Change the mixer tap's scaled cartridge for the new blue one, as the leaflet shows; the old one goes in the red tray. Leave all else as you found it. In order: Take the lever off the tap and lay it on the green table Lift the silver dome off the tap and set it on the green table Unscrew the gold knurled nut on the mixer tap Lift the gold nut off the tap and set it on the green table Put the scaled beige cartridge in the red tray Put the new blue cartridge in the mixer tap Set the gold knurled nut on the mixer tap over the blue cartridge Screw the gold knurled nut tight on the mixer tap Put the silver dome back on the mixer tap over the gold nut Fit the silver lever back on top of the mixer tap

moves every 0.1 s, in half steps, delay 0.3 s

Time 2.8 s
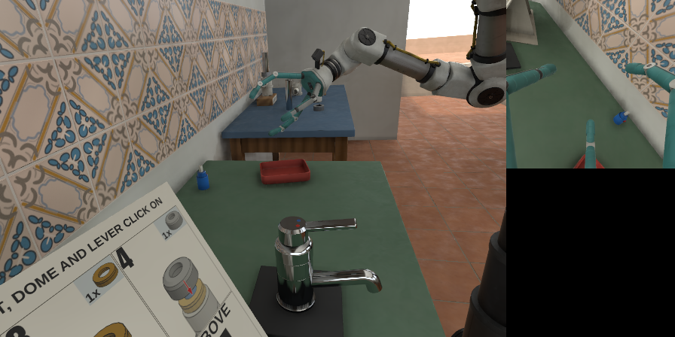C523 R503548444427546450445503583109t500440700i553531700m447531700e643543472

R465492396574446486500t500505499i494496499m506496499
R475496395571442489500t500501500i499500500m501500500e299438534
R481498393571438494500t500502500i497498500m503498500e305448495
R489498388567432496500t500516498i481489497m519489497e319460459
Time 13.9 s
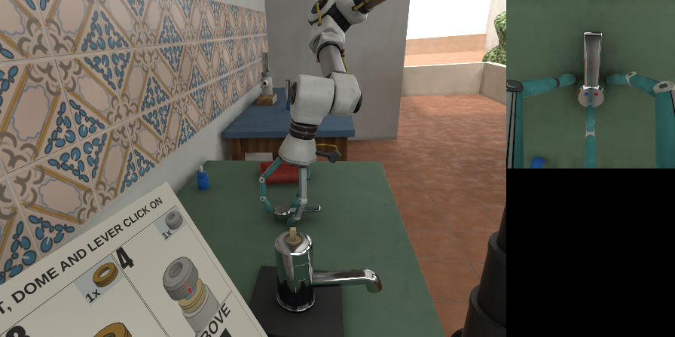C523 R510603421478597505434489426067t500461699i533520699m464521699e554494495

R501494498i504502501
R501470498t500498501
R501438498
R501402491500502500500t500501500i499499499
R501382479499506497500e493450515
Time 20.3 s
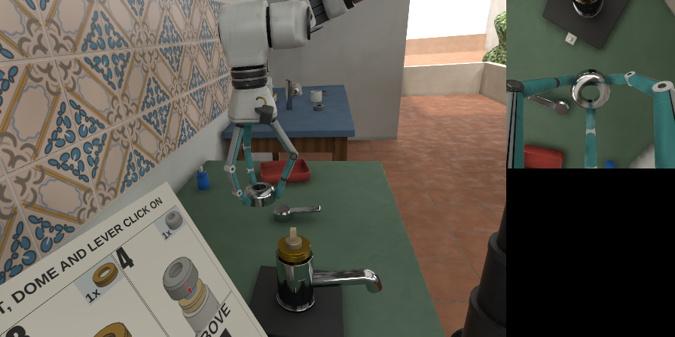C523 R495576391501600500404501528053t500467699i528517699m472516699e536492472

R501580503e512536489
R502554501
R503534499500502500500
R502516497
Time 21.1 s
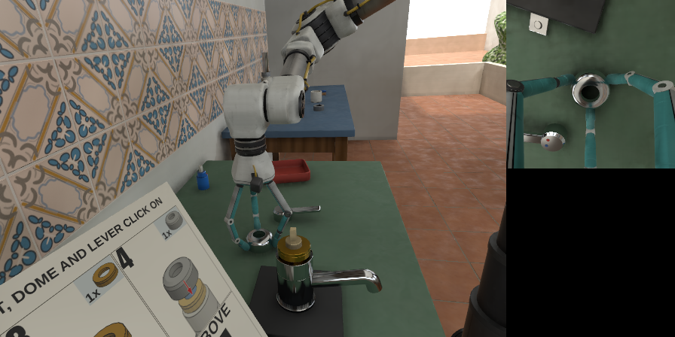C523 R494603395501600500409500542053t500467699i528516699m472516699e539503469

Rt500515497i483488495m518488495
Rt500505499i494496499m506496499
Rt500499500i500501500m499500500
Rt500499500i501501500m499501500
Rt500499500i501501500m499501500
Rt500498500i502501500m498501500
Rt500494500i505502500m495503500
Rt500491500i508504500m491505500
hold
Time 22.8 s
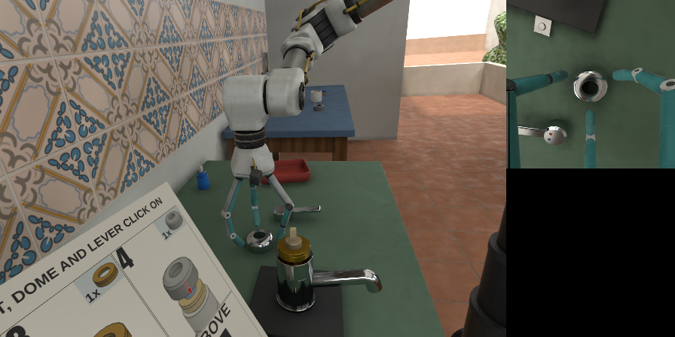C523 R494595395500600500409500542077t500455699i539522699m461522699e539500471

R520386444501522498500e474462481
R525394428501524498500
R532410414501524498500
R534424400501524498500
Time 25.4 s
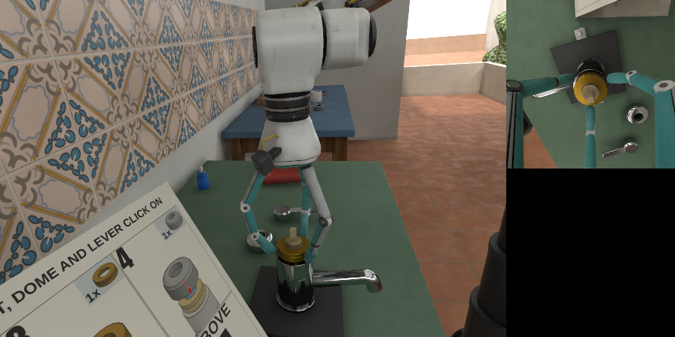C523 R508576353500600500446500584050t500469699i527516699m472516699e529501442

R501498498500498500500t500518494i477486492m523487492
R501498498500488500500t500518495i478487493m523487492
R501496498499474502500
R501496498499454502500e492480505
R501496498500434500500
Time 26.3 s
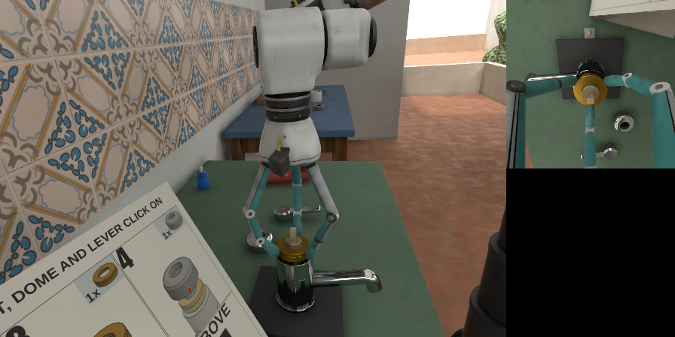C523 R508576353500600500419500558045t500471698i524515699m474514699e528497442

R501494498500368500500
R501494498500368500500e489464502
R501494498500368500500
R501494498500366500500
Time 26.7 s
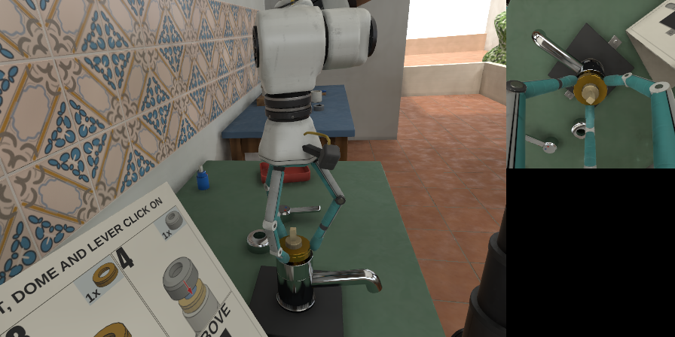C523 R508576353500600500401500484045t500471699i525514699m474514699e526492442

R501494498500366500500
R501494498500366500500e491466499
R501494498500368500500
R501494498500368500500
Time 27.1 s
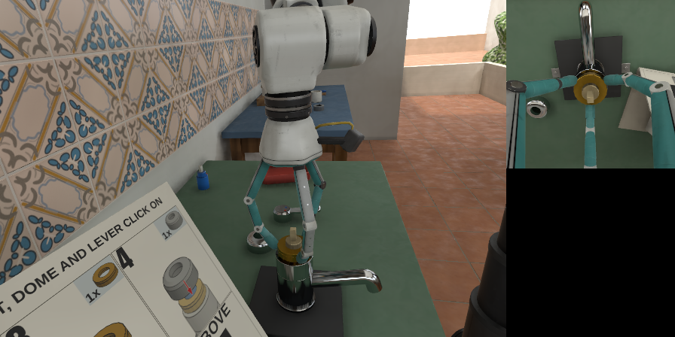C523 R508576353500600500443500418045t500471699i525514699m474514699e524487442

R501494498500368500500
R501494498500368500500e493472496
R501494498500366500500
R502494497500366500500
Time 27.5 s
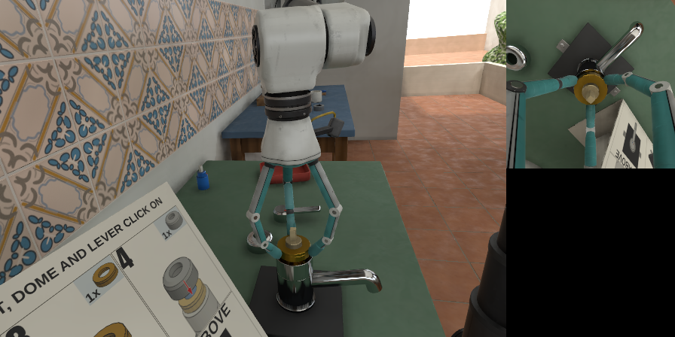C523 R508576353500600500519500402045t500471698i525514699m475515699e523482441

R502494497500366500500
R502494497499368502500e495472497
R502494497499368502500
R502494497500368500500
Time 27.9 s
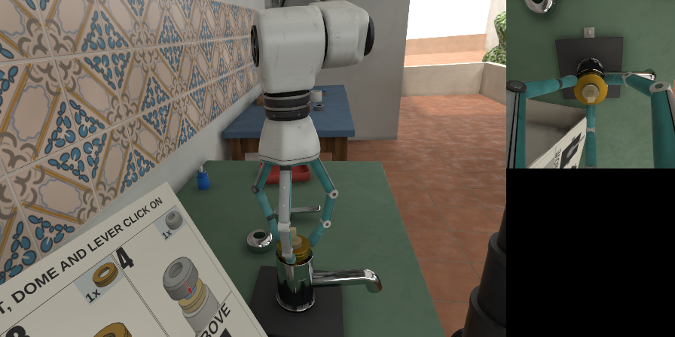C523 R508576353501600500584499445045t500471698i526514699m475515699e522478440

R502494497500366500500
R501494498500366500500
R501494498500366500500t500516496i477485492e498478496
R501494498500374500500
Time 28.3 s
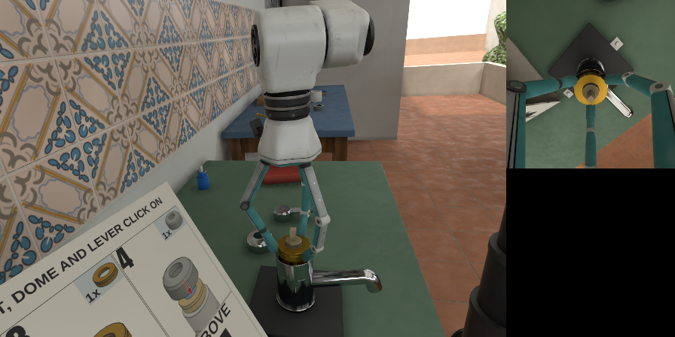C523 R508576353501600500598499522045t500471698i526514699m475515699e521474439

R501494498500412500500
hold
R501494498499484502500
hold
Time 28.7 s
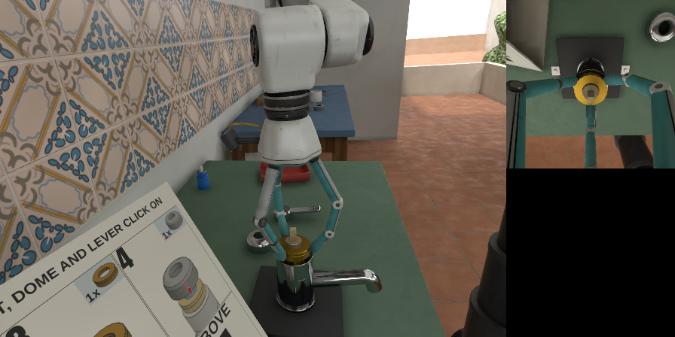C523 R508576353501600500558499581045t500471698i525514699m474515699e521471437

hold
R501494498500502500500t500512497i484489494m517490495
R501494498500508500500t500504499i494496499m506497499
R501494498500528500500t500499500i501500500m499500500
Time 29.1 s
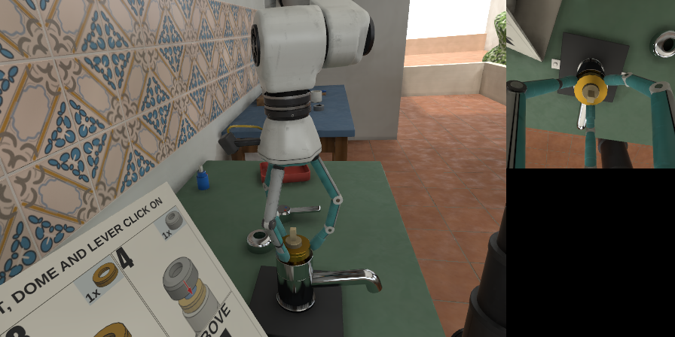C523 R508576353500600500552500585045t500471698i525514699m474515699e521471438

R501496498500552500500t500499500i501500500m499500500e501504503
R504496498500584500500t500498500i501501500m499500500
R504500498500610500500t500497500i501501500m499500500
R504500498500626500500t500495500i504503499m497501499e503520507
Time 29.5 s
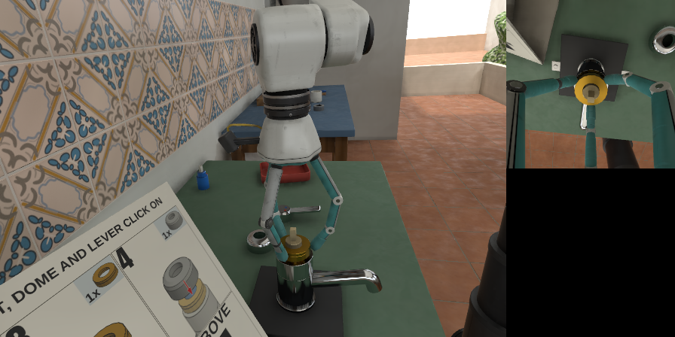C523 R508575353500600500564500577049t500470698i527515699m472517699e521471438

R504500501500632500500t500496501i504503500m497502500
R503498499500632500500t500497501
R503500499500632500500e503518507
R504500498501634498500t500499500m499500500
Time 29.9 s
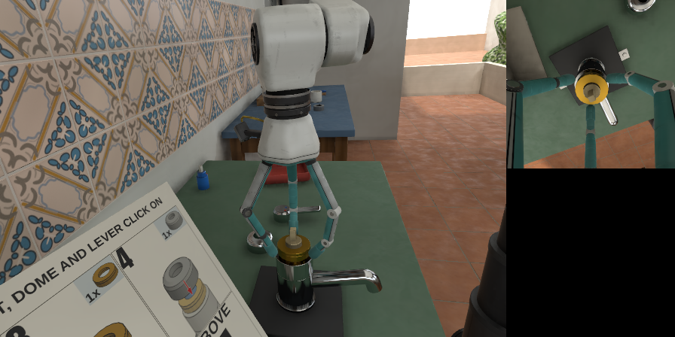C523 R508575353500600500598500517058t500465699i531518699m470518699e521474439

R503498499501634498500
R503498499500634500500
R501498498500632500500e506524506
R503500499500632500500
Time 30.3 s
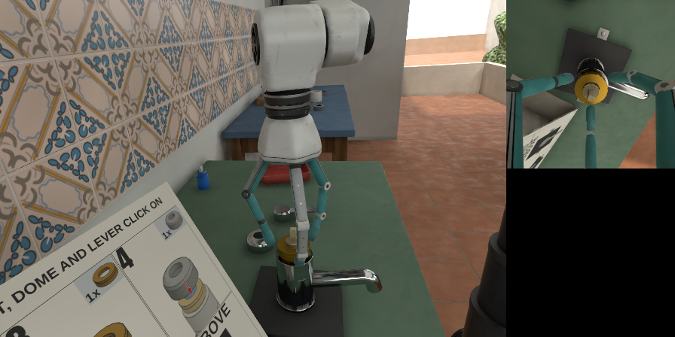C523 R508576353500600500581499441061t500463699i532518699m468518699e522477440

R502498497500634500500
R503500499500634500500e507526504
R501498498500634500500
R503500499500634500500
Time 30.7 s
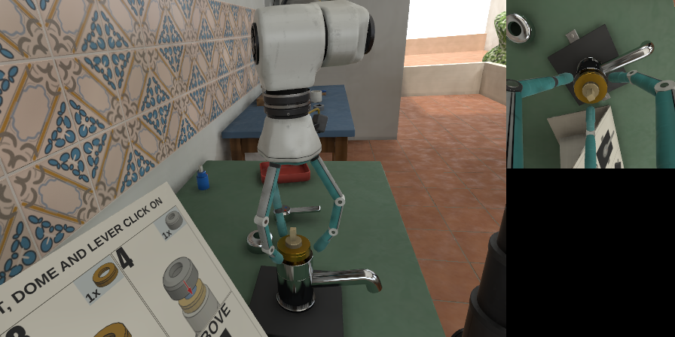C523 R508576353500600500514499401061t500463699i532518699m468518699e523482441

R501500498500634500500e508528503
R503500499500632500500
R501498498500632500500
R504498498500632500500e509530501
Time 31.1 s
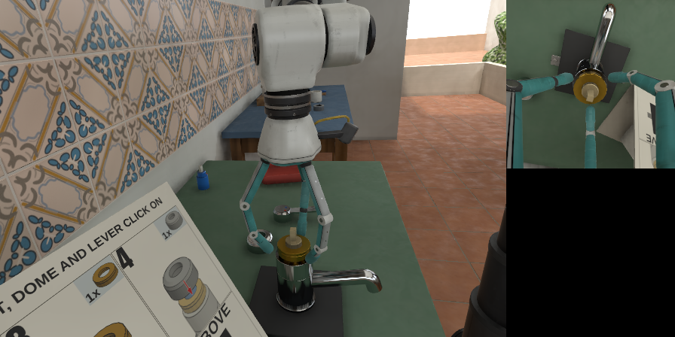C523 R508576353500600500438500422061t500463699i532518699m468518699e524487442

R501498498500634500500
R504498498500634500500
R503498499500634500500e512532500
R503498499500634500500
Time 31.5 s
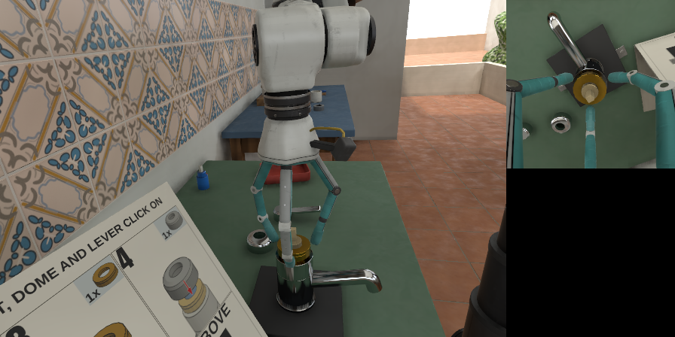C523 R508576353500600500400500490061t500463699i532518699m468518699e526492442

R502500497500626500500
R501500498502588501500
hold
hold
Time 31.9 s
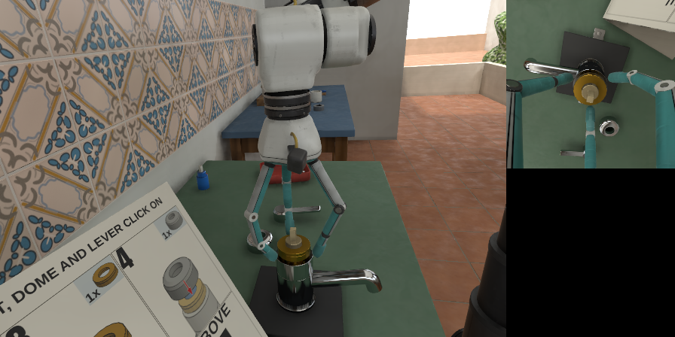C523 R508576353500600500424500565061t500463699i532518699m468518699e528498442

R504498498500504500500
hold
hold
Rt500503500i498499500m502499500
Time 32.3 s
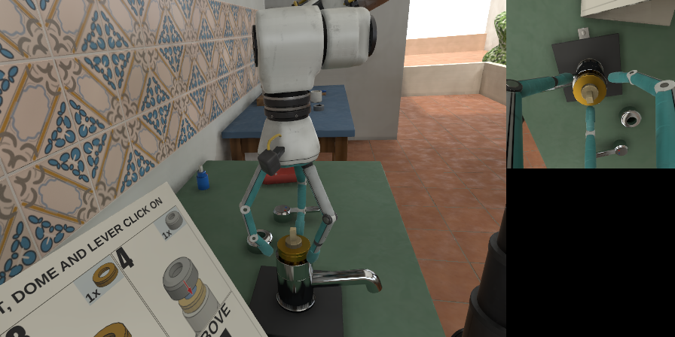C523 R508576353500600500438500578061t500463699i532518699m468518699e529500442

Rt500508500i493496500m507496500
Rt500502500i497499500m502499500
Rt500508499i489494498m511494498
Rt500504500i497498500m501500500
Rt500500501i500499500
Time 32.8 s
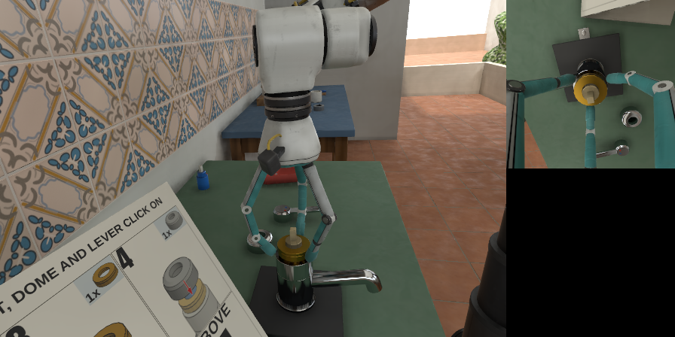C523 R508576353500600500438500579051t500469699i528516700m472516700e529500442

Rt500507498i491494497m510494497
Rt500515496i481489494m520488494
R501498498500492500500t500520494i475486492m526485492
R501496498500456500500m525486492e492480505
R501496498500414500500t500518495
R503494499500384500500
R503494499500372500500i477486492e486464503
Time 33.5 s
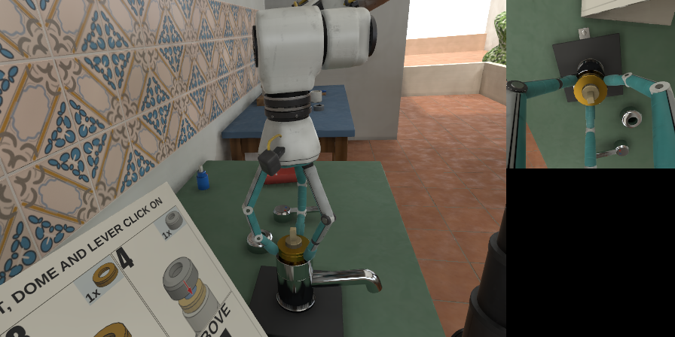C523 R508576353500600500436500577045t500472699i524515699m474514699e529499442

R501494498500370500500
R501494498500368500500
R500494500500368500500e489466502
R500494500500368500500m526488492
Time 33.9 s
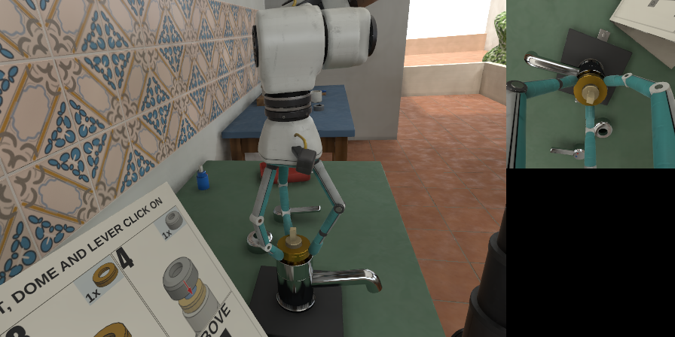C523 R508576353500600500402500520045t500471699i524515699m474514699e526493442

R500494500500370500500
R501494498500370500500e491468499
R501494498500368500500
R499494497500368500500
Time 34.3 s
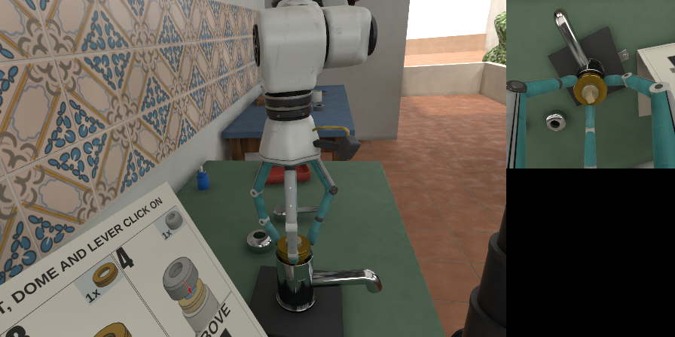C523 R508576353500600500417500444045t500471699i525514699m474515699e525488442

R499494497500368500500e492470497
R499494497500368500500
R499494497500368500500m524487492
R499494497500368500500e494474494
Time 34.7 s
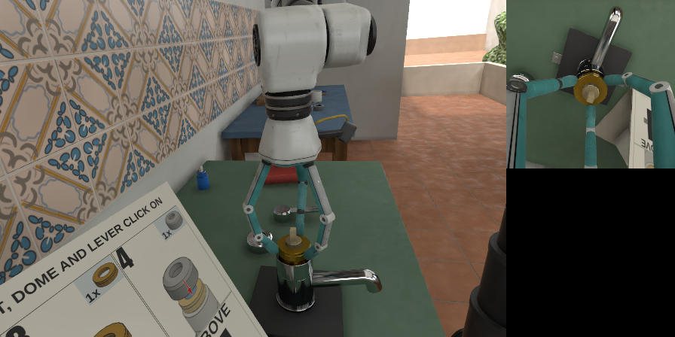C523 R508576353500600500482500402045t500471699i525514699m475515699e523483441

R501494498500368500500
R502494497500370500500
R502494497500370500500e494474494
R502494497499368502500
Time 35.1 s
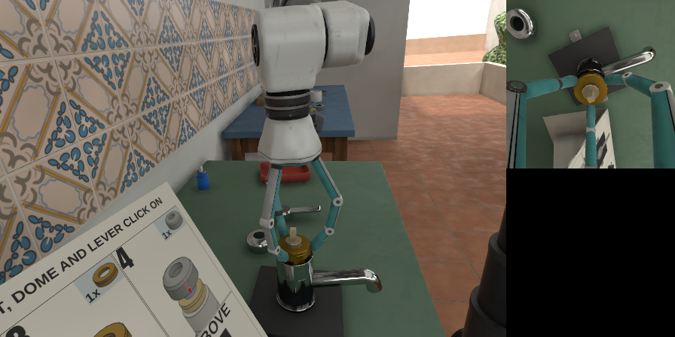C523 R508576353500600500558500418045t500472699i525514699m475515699e522479440

R502494497499368502500
R502494497500368500500e496474495
R502494497500368500500
R502494497500368500500
